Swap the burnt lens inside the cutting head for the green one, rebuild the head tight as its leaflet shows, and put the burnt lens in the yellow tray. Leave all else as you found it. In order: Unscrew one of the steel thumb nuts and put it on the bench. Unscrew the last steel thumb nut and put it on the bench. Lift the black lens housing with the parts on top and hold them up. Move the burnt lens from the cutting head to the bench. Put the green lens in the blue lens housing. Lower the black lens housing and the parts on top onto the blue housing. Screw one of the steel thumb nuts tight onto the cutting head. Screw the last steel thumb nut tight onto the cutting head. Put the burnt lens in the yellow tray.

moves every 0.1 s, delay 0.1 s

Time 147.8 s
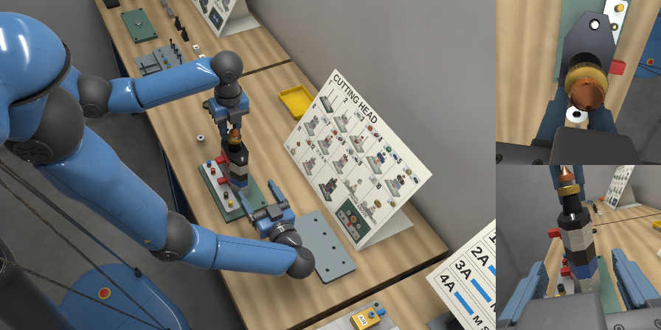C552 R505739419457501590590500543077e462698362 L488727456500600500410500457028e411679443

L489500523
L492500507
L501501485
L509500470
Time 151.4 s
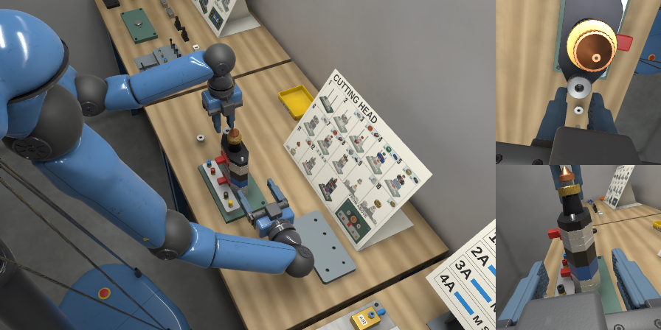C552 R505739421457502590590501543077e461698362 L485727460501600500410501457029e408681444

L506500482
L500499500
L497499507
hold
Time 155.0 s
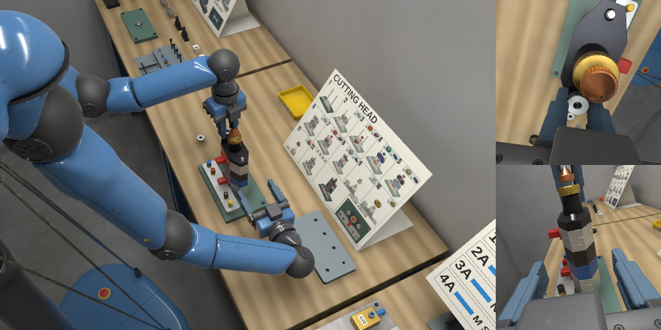C552 R505739420457501590590500543077e461698362 L487728457501600500417501445025e409680443

L499500501
hold
hold
L499500501500508501500
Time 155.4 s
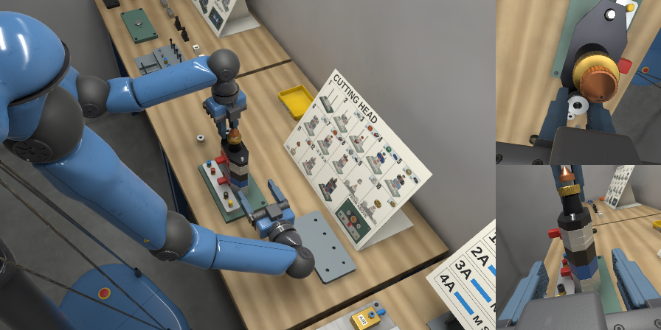C552 R505739420457501590590500543077e461698362 L487728457501600500417501445025e409680443

L499500501500516501500
L499500501500520500500
L499500501500520500500
L500500500500493500500
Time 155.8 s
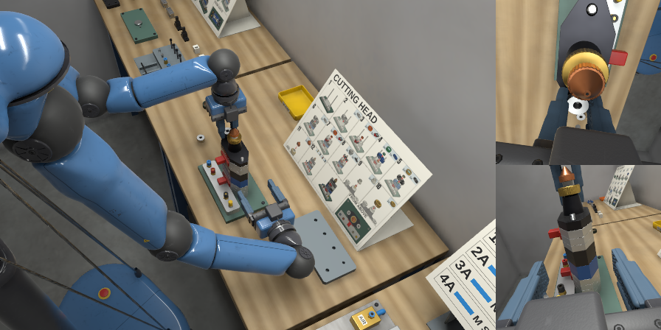C552 R505739420457501590590500543077e462698362 L487728457500600500405500468025e409680443

hold
L500500500
hold
hold
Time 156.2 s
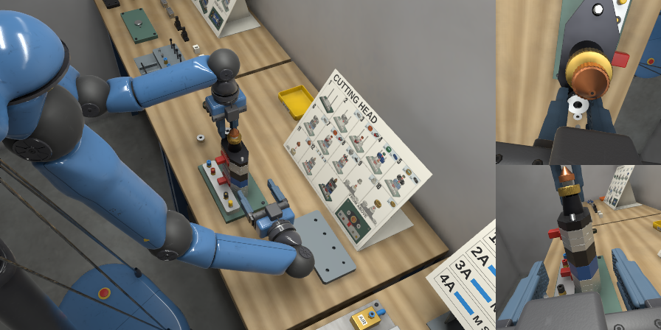C552 R505739420457501590590500543077e461698362 L487728457500600500410500456025e409680443

L500500500500501500514
L500499500501502500507
L500491500
L499484502500500500508
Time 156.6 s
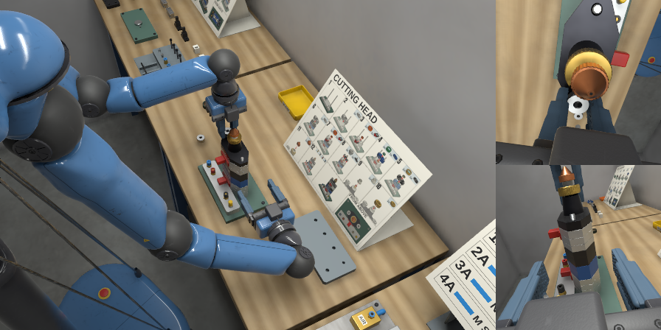C552 R506739420457502590590501543077e461699362 L487727457500600500410500457026e409680443

L497480507501499499500
L492491512502499498495
L487506521502499499500
L482518529501499500500
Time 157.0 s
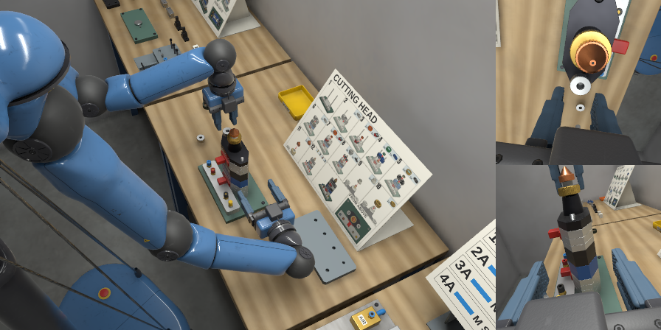C552 R505739419457501590590500543077e461698362 L484723463502600503410503456034e407682445

L479528532
L477532532
L477534530
L478534529499500500503
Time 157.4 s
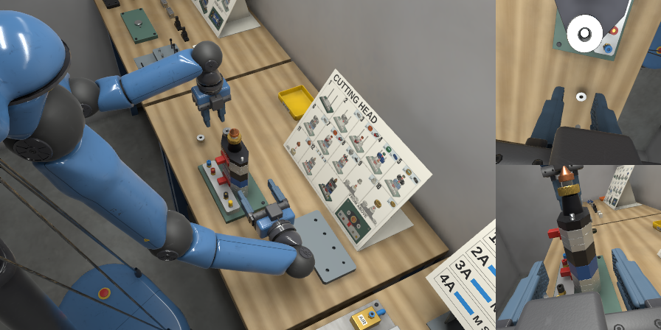C552 R505739420457502590590501543077e462698362 L474737477502600502410503456034e399687449

L478536527
L479539525500501501500
L482541521500501501500
L486541516
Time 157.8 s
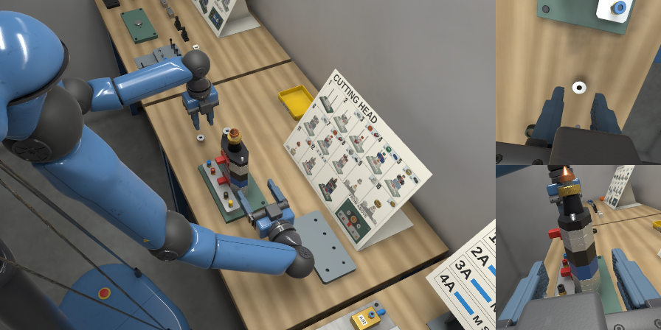C552 R505739420457502590590500543077e461698362 L465754488501600501410501456037e394690453

L491535508500500500500
L496526503
L499513501500500500500
hold
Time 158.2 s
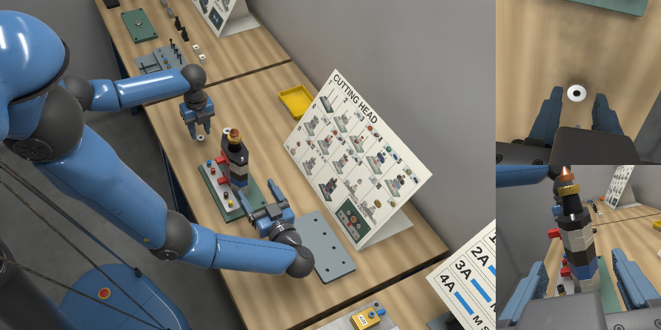C552 R505739420457502590590500543077e461698362 L463766491500600500410500456037e394689455

L500499500
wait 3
L500500500
L500500501
hold
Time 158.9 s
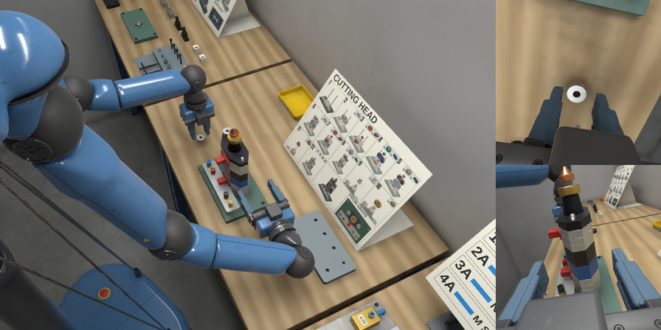C552 R505739420457501590590500543077e461698362 L463767491500600500410500456037e394689455

hold
hold
L500506501
L500513501
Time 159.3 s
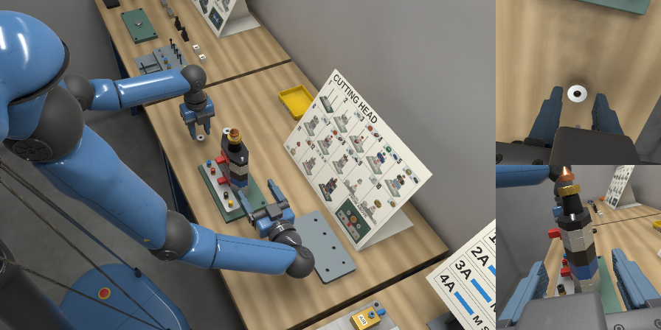C552 R505739420457501590590500543077e461698362 L463768491500600500410500456037e394689455

L500515501
L500514501
L500508501
hold
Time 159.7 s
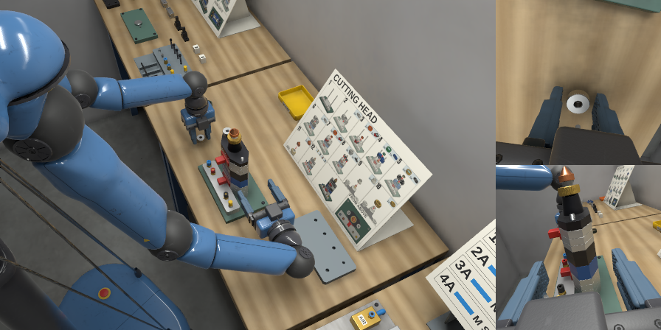C552 R505739420457502590590500543077e461698362 L463773492500600500410500456037e397687457

hold
L499499500500500500463
hold
hold
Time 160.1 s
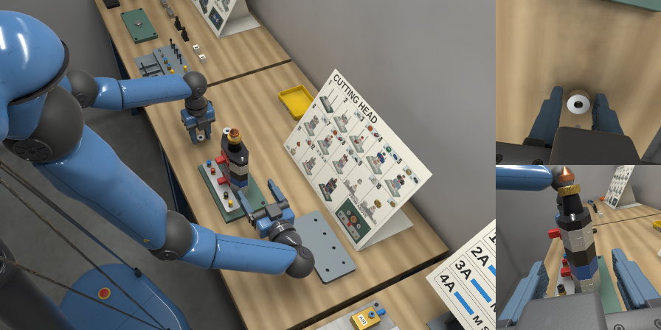C552 R505739420457501590590500543077e461698362 L463773492500600500410500456037e396687457

hold
hold
hold
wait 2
L500489499
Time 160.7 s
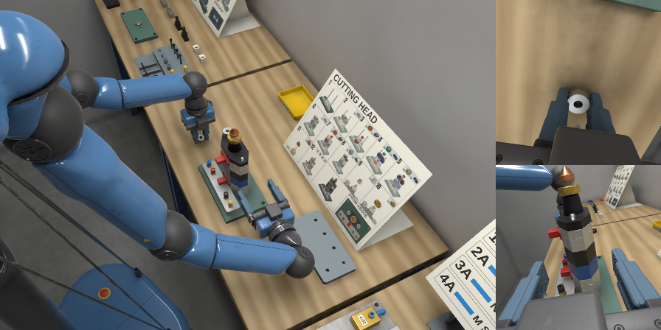C552 R505739420457501590590500543077e461698362 L463773492500600500410500456024e396687457

L501476499
L504465498500499500500
L508459495500497500500
L514456491500494500500
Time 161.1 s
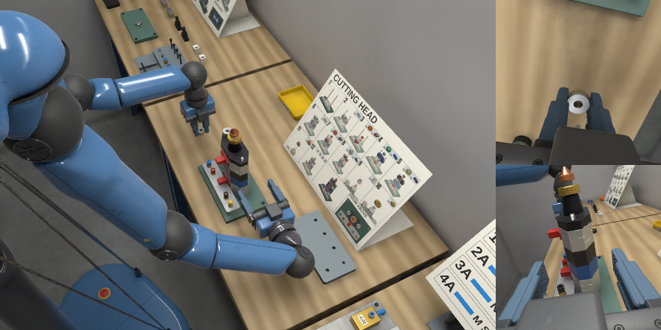C552 R505739420457501590590500543077e462698362 L465759491501600501411501454024e394689455

L519456488500492500500
L524458485499492500500
L527460482499492500500
L528462479499491500500
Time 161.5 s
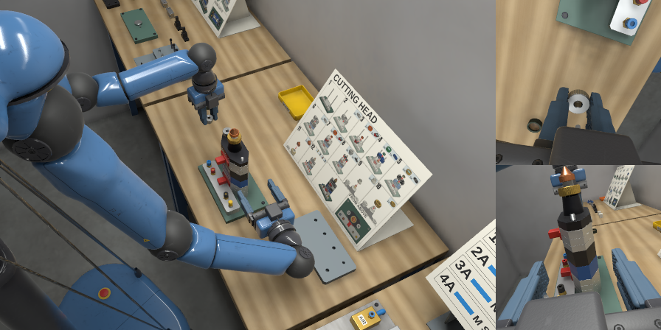C552 R505739420457501590590500543077e462698362 L475740484501600500417501444024e401685453

L529465477499491499500
L529467475499492499500
L529467473500492499500
L530469472500492499500
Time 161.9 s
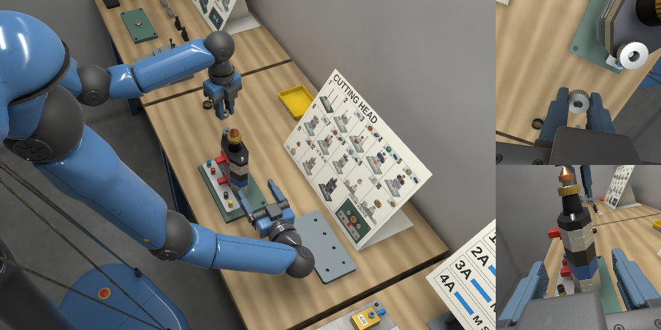C552 R505739420457501590590500543077e461698362 L488725473502600500426502433024e411677450

L531471471499492499500
L530473469499492499500
L528475467499492499500
L521482464500491499500
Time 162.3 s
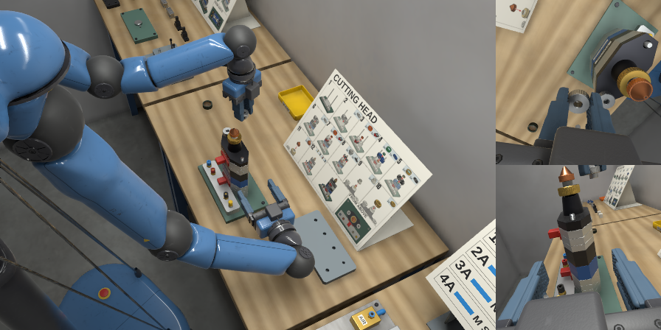C552 R505739420457501590590500543077e461698362 L501713459503600499435502424024e422666445

L514490463500490500500
L504501465500491501500
L495510467500492501500
L486519471500492501500
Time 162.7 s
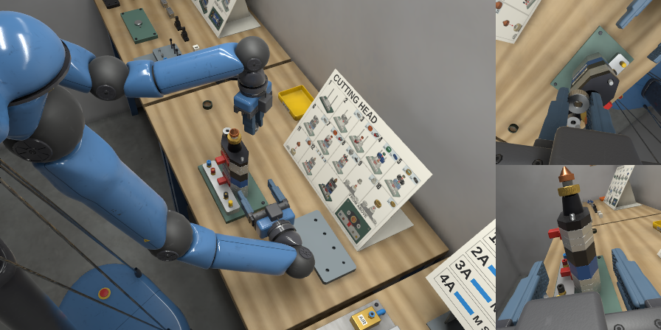C552 R505739420457501590590500543077e461698362 L504713443502600500446501416024e424665437

L481525476500493502500
L484525485500496502500
L491520493500498501500
L496511497
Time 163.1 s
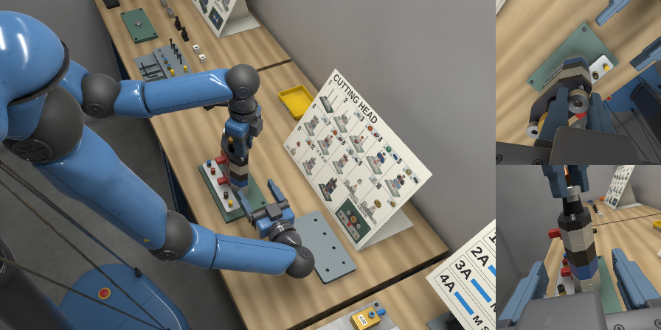C552 R505739420457501590590500543077e461698362 L498723436500600501452501412024e418672434

hold
hold
hold
L499502500
L498505501
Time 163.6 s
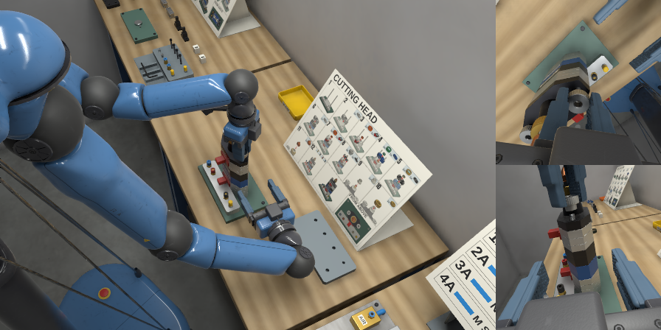C552 R505739420457501590590500543077e461698362 L497724436500600500452500412024e418673434

L498506501
L499505501500504500500
L500503500500523500500
L499501500500544500500
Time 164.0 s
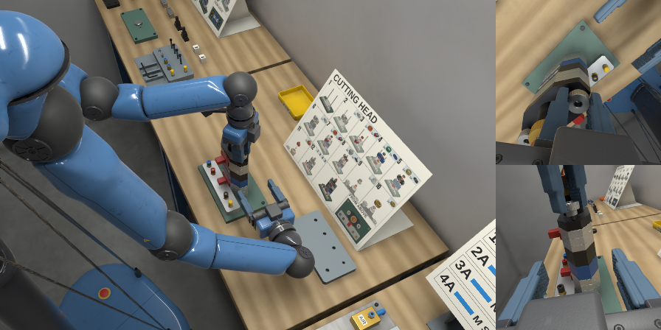C552 R505739420457501590590500543077e461698362 L497727436500600500446500416024e417673434

L499500500500553500500
L499500500500550500500
L499500500500531500500
hold
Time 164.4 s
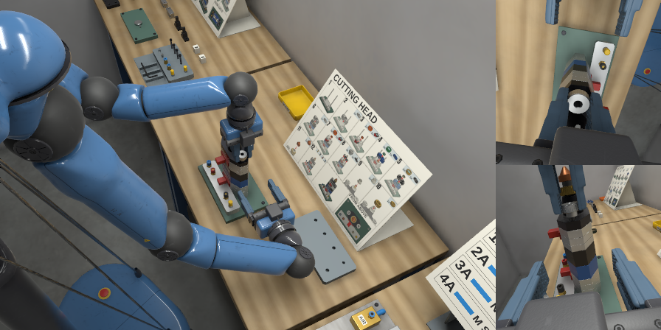C552 R505739420457501590590501543077e462698362 L497727436501600500404501473024e417673434

L499500500500502500500
hold
hold
L498501500500499500515
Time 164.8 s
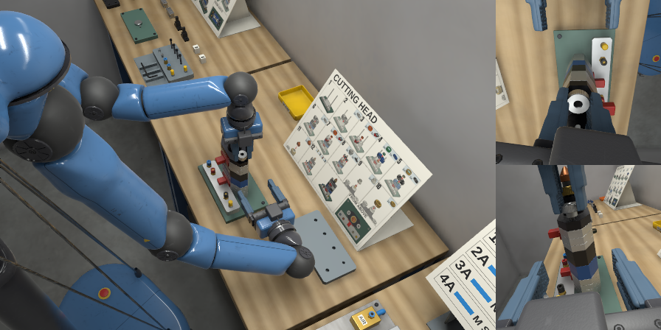C552 R505739420457501590590500543077e461698362 L497727436501600500403501477024e417673434

L498501500500499500504
L499500498
L504499491500494500500
L508498487500489500500
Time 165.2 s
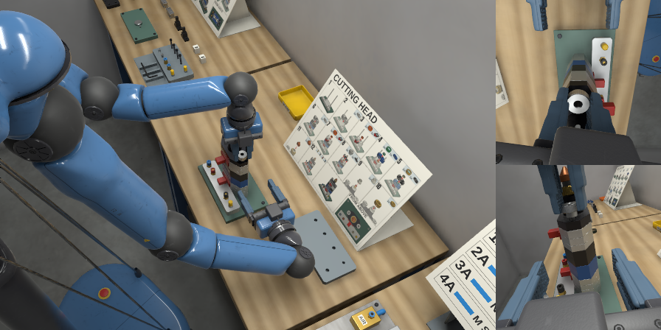C552 R505739420457502590590500543077e462698362 L498727435500600500404500473028e418672433

L503498504500487500500
L495499522500487500500
L491500520500492500500
L493499505501497499500
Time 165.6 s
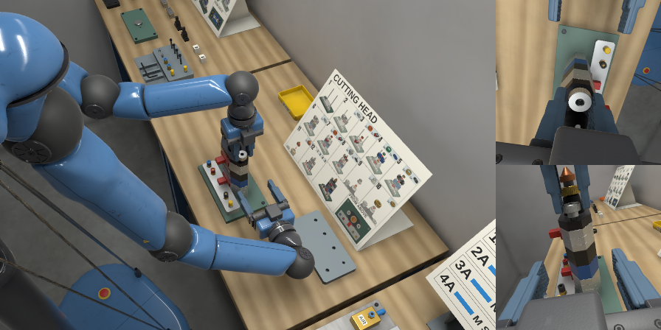C552 R505739419457501590590500543077e461698362 L496727438500600500410500457028e417673435

L500500486
L508500473500500500500
L510499478
L507499494
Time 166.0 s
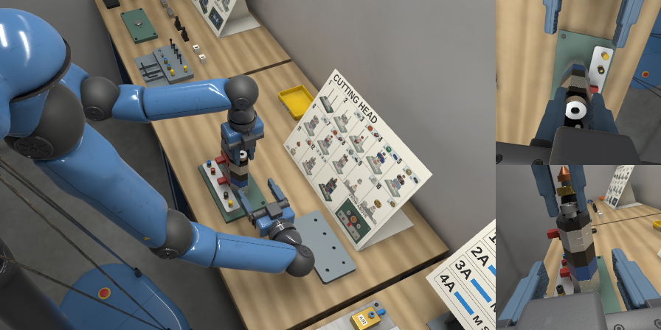C552 R506739420457502590590501543077e462698362 L499727432500600500410500457028e419671432

L499499515
L491500529
L489500523
L492500507
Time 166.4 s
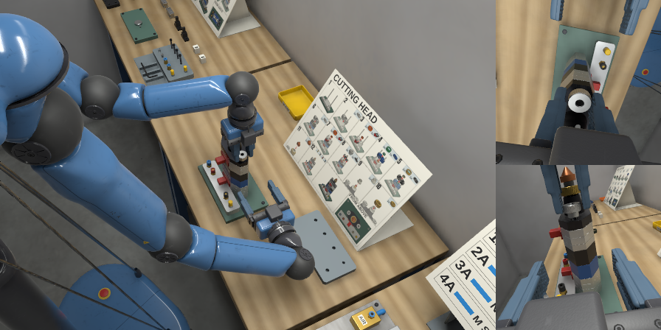C552 R505739419457501590590500543077e461698362 L496727439500600500410500457028e417673435

L500500485
L509500471
L510500477
L507499494
